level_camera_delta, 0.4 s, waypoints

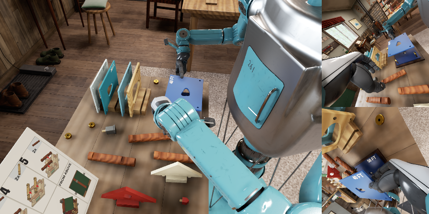R 98 633 794, 2 -10 -99, -1 99 -10, 0, tips 16 39 125, 22 53 125, 7 54 125. L 7 516 432, -5 98 17, 31 18 -93, 43, tips 15 -18 124, 21 -76 125, 4 -76 125. Base. Camera 748, 0 72 69, 100 -1 0

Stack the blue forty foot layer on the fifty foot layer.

R500517499510497496500t505539479i497475486m498487493 L500500500500500500499t499500500i500500500m500500499 B500500500
